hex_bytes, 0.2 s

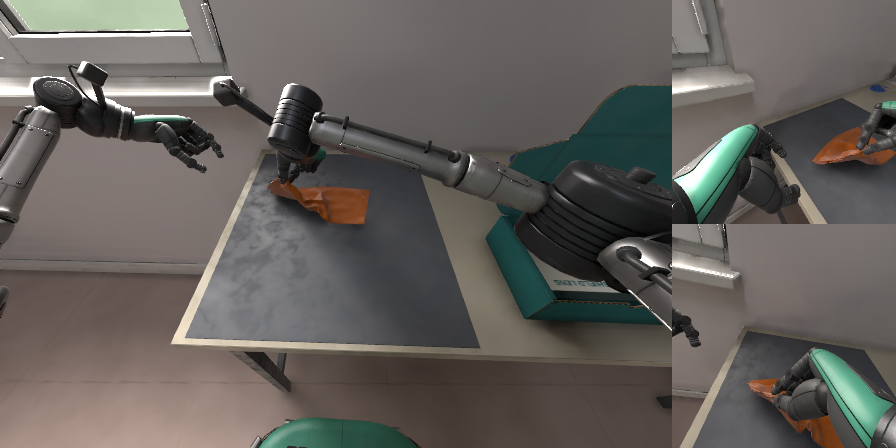R -110 296 408, -40 91 13, 30 -1 95, 0, tips 15 38 125, 25 47 125, 2 46 125, -10 43 56, -22 42 51. L -282 284 452, 61 77 -19, -30 0 -95, 27, tips 15 -18 124, 15 -76 126, 7 -43 75, -10 -40 67, -22 -38 60. Base. Head 3 34. Camera 393, -1 74 67, 100 1 0

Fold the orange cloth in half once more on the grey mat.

8697F878A800800800FFF800800800800800800800800800800800800800800800800800800800800800B7E800800800800800800800800800800800800800800800800800800800800
